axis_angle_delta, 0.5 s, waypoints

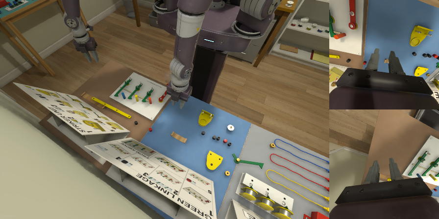R 358 -495 140, 0 1 -100, -52 85 1, 30. L 368 53 121, 0 -1 -100, -6 100 -1, 30. Base. Camera 742 232 727, -44 -30 -85, -53 85 -3

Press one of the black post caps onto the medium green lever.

right position: 0.0 0.0 0.0; rotation: -1.00 0.06 -0.05 0.1
left position: 1.7 14.5 -4.8; rotation: 0.01 0.00 1.00 30.8
base: 0.0 0.0 0.0
